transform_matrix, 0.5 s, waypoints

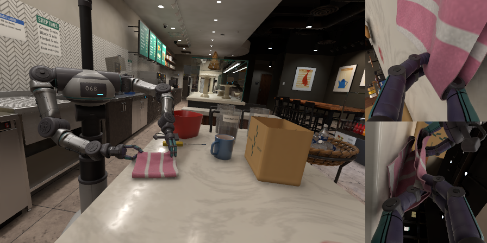R 445 90 906, 64 76 6, -33 20 92, 0, tips 0 -5 97, 8 1 97, -8 1 98. L 519 194 902, 76 -26 -59, -56 19 -81, 0, tips 0 2 98, 8 0 97, -8 -1 97. Camera 1007 -164 1176, -76 61 -22, 61 79 8
right matrix: -0.694 -0.327 0.641 0.445 0.614 0.197 0.765 0.090 -0.377 0.924 0.064 0.906; gripper: 0.000; thumb: 0.000 -0.005 0.097; index: 0.008 0.001 0.097; middle: -0.008 0.001 0.098
left matrix: -0.326 -0.560 0.762 0.519 -0.945 0.195 -0.262 0.194 -0.002 -0.805 -0.593 0.902; gripper: 0.000; thumb: 0.000 0.002 0.098; index: 0.008 0.000 0.097; middle: -0.008 -0.001 0.097

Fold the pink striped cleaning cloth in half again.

right matrix: -0.753 0.017 0.658 0.448 0.634 0.286 0.718 0.092 -0.176 0.958 -0.226 0.903; thumb: 0.000 0.013 0.086; index: 0.008 -0.013 0.089; middle: -0.008 -0.015 0.089
left matrix: -0.335 -0.571 0.750 0.524 -0.942 0.206 -0.264 0.192 -0.004 -0.795 -0.607 0.901; thumb: 0.000 -0.018 0.084; index: 0.008 0.014 0.089; middle: -0.008 0.012 0.089
